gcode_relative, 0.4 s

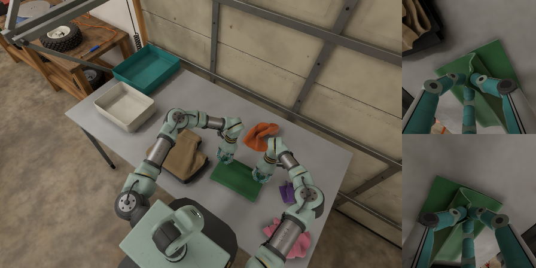R 537 -81 884, -27 -2 -96, -96 -8 27, 5, tips 0 -13 146, 7 2 148, -11 4 148. L 523 122 884, -27 -3 -96, 96 8 -27, 7, tips 0 11 147, 10 -7 147, -11 -6 146. Base. Camera 1 -114 1959, 45 33 -83, 59 -81 0

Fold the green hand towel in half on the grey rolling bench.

T1 G91 G1 X-34.9 Y-1.8 Z48.1 A-0.2 B-1.1 C0.0 S0.5
T2 G91 G1 X-33.7 Y-3.2 Z50.2 A0.3 B-0.6 C0.5 S0.0
